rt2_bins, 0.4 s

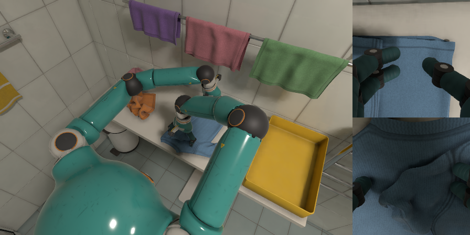R 435 25 879, -1 4 -100, 8 100 4, 90, tips 0 -54 145, 12 53 147, -12 53 147. L 666 -15 934, 35 -14 -93, -7 -99 12, 24, tips 0 21 145, 12 -20 147, -12 -20 147. Base. Camera 35 -254 1667, 48 37 -79, 58 -81 -2

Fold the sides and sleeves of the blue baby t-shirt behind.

0 128 132 128 128 128 128 47 128 124 128 128 132 128 128 132 128 127 119 127 132 128 128 206 128 128 128 128 128 128 128 128 128 128 128 128
